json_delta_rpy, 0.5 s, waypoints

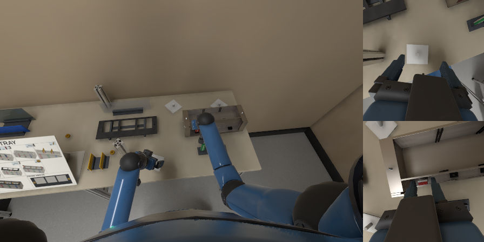R 592 -156 93, 43 1 -90, 2 -100 0, 38. L 409 104 125, 38 -22 -90, -50 -87 0, 94. Base. Camera 101 -7 908, 55 -6 -83, -10 -99 0

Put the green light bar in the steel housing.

{"right": {"position": {"x": -60.7, "y": -3.7, "z": 50.0}, "rotation": {"roll": -0.1, "pitch": -0.1, "yaw": 0.0}, "grip": 0.47}, "left": {"position": {"x": 0.4, "y": -0.2, "z": 0.2}}}
